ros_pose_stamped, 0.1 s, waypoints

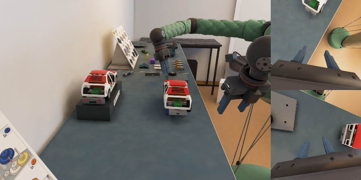R 647 59 941, -33 20 -92, -55 75 36, 43. L 337 632 1026, 22 -38 -90, -87 -50 0, 60. Camera 418 1312 1336, 29 -88 -38, -95 -32 1
right_pose: {position: {x: 0.6466, y: 0.0592, z: 0.9408}, orientation: {x: 0.320, y: -0.927, z: -0.151, w: 0.129}}
right_gripper: {position: 0.0428}
left_pose: {position: {x: 0.3370, y: 0.6318, z: 1.0257}, orientation: {x: 0.844, y: -0.487, z: 0.194, w: 0.114}}
left_gripper: {position: 0.0596}

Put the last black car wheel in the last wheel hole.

right_pose: {position: {x: 0.6421, y: 0.0190, z: 0.9435}, orientation: {x: 0.375, y: -0.907, z: -0.187, w: 0.046}}
right_gripper: {position: 0.0468}
left_pose: {position: {x: 0.3367, y: 0.6322, z: 1.0251}, orientation: {x: 0.846, y: -0.484, z: 0.194, w: 0.112}}
